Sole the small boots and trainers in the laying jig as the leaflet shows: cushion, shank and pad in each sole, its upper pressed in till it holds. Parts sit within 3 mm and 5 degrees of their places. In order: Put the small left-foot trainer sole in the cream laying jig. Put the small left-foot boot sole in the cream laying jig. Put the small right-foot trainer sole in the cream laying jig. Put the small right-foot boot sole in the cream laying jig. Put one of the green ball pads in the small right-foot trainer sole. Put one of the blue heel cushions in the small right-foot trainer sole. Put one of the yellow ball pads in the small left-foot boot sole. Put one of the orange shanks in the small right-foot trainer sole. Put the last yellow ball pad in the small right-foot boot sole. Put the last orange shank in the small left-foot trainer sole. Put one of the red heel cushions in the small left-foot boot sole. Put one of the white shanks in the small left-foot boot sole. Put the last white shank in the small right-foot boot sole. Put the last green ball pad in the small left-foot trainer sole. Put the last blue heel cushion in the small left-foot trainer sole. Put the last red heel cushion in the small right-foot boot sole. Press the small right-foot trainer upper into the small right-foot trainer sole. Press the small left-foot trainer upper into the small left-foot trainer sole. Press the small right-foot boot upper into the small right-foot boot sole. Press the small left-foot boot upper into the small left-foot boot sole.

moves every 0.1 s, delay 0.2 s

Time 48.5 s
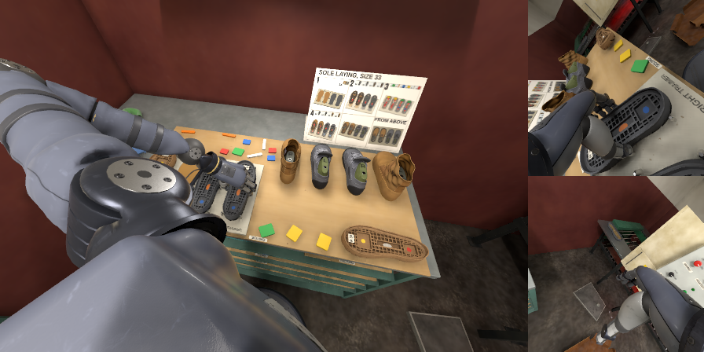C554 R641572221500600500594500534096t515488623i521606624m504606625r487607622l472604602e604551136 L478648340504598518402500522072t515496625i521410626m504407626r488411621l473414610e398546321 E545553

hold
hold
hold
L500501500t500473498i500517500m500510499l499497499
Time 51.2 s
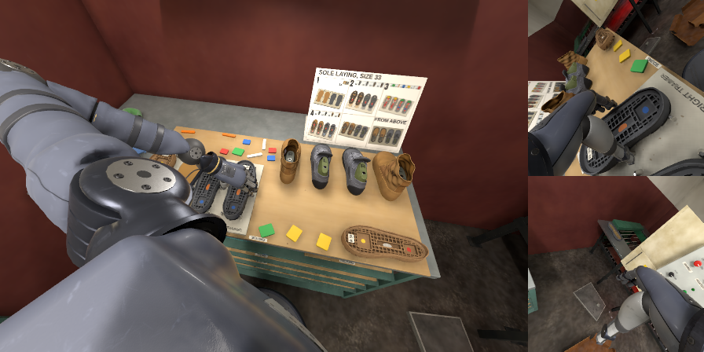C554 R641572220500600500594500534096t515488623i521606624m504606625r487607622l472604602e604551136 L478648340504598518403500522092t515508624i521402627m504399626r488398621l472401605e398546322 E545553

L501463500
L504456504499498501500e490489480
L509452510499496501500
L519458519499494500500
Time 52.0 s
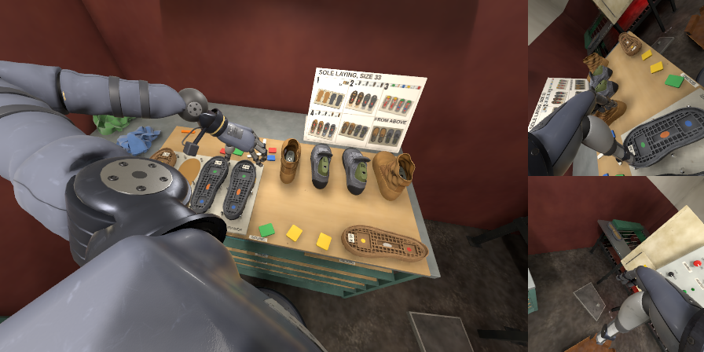C554 R641572221500600500594500534096t515488623i521606624m504606625r487607622l472604602e604551137 L490616351501599517400499509092t515508624i521402627m504399626r488398621l472400605e397542318 E545553

L542498536499487499500
L545500530499486499500
L549500523499484500500
L552501513499483500500e544527530
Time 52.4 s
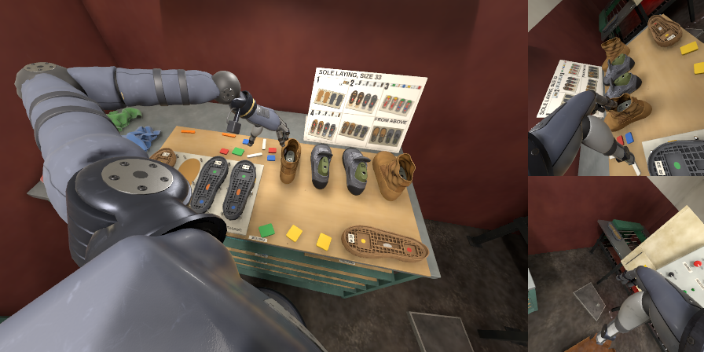C554 R641572220500600500594500534096t515488623i521606624m504606625r487607622l472604602e604551136 L508614366498599513401500489092t515508624i521402627m504399626r488398621l472400605e410555335 E545553

L553501501499483499500e547522526
L552500490500483499500e547519522
L550500482500483499500
L550500477499483499500
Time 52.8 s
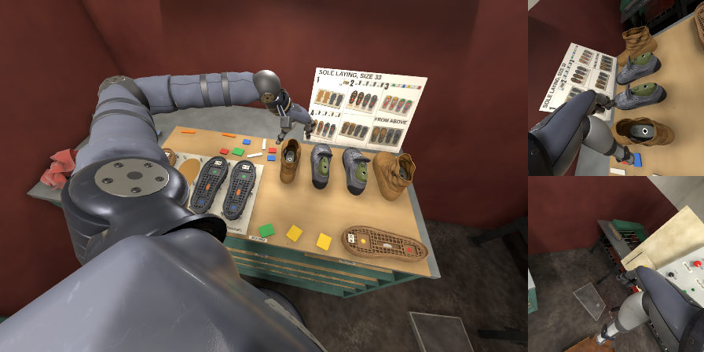C554 R641572220500600500594500534096t515488623i521606624m504606625r487607622l472604602e604551136 L528614369496599510406499466092t515508624i521402626m504399626r488398621l472400605e425564344 E545553

L549500474499484499500
L548500472499484499500
L546501470499484499500
L544501469499484499500
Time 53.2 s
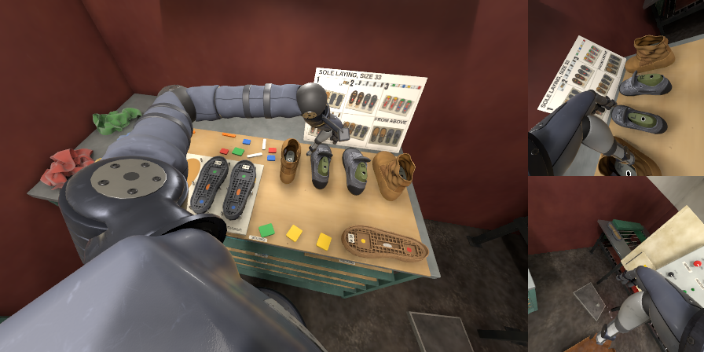C554 R641572220500600500594500534096t515488623i521606624m504606625r487607622l472604602e604551136 L550614358495600507417500444092t515508624i521402626m504399626r488398621l472400605e449572351 E545553

L542501469499484498500e559508493
L540501465499485498500
L538500461499485499500
L534499458499485499500
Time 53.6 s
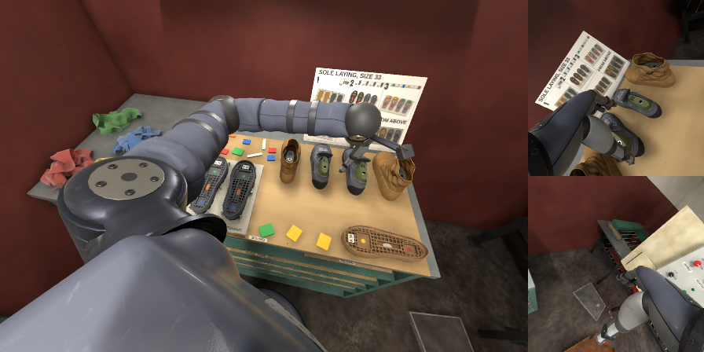C554 R641572221500600500594500534096t515488623i521606624m504606625r487607622l472604602e604551136 L570615344496600504434500425092t515508624i521401626m504399626r488398621l472400605e476578350 E545553

L529498456499485498500
L524499454499486498500e546501475
L520500452500487499500e544490476
L519503451500487499500e543483475
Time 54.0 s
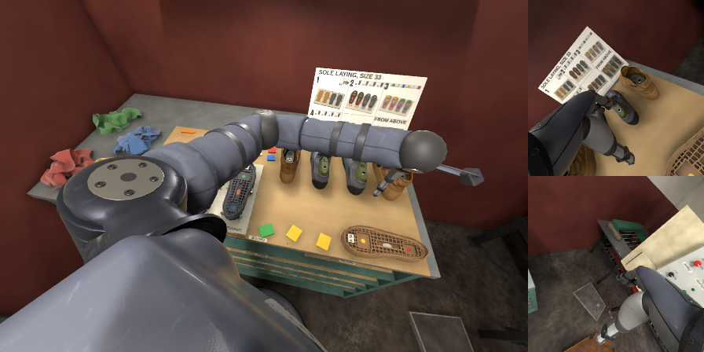C554 R641572221500600500594500534096t515488623i521606624m504606625r487607622l472604602e604551136 L584614325497600501453500412092t515508624i521401626m504399626r488398621l472400605e500582340 E545553

L519508452499487499500e541480473
L518519457499489499500e535482473
L515530464500491499500e528490473
L509539476500493499500e517506477
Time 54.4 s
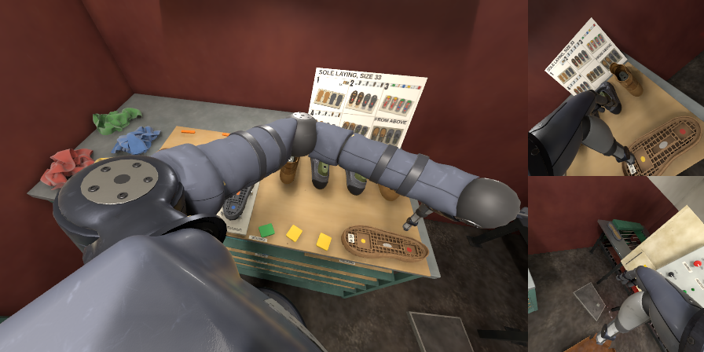C554 R641572220500600500594500534096t515488623i521606624m504606625r487607622l472604602e604551137 L593617304499600500472500404093t515508624i521401626m504399626r488398621l472400605e519576329 E545553

L503542487
L500535495499499499500
L499525499
L500513500
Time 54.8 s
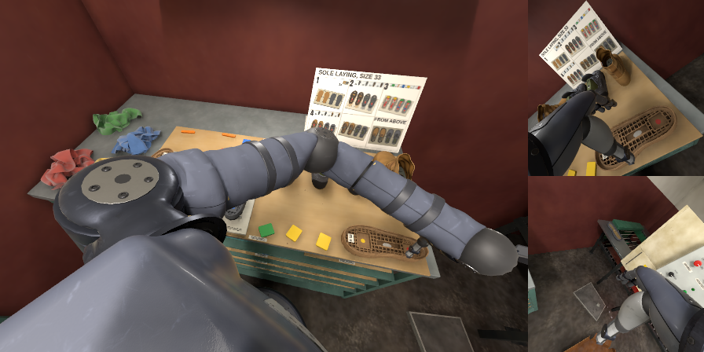C554 R641573221500600500594500534096t515488623i521606624m504606625r487607622l472604602e604551137 L596634295499600500480500402093t515508624i521401626m504399626r488398621l472400605e527577319 E545553

hold
L500500499
hold
L499501500
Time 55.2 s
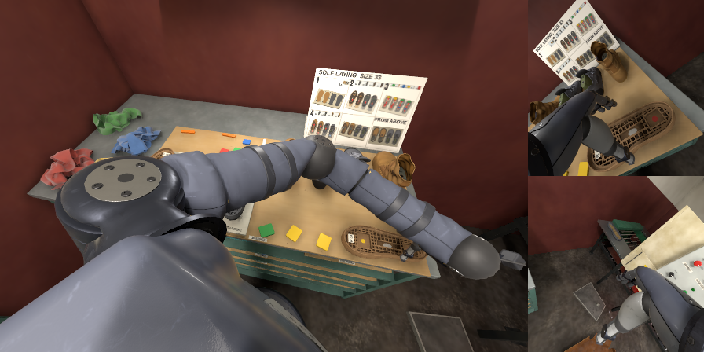C554 R641572221500600500594500534096t515488623i521606624m504606625r487607622l472604602e604551136 L596639294500600500480500402093t515508624i521401626m504399626r488398621l472400605e527581317 E545553

L500507500
L500514499
L500519499
L500521500
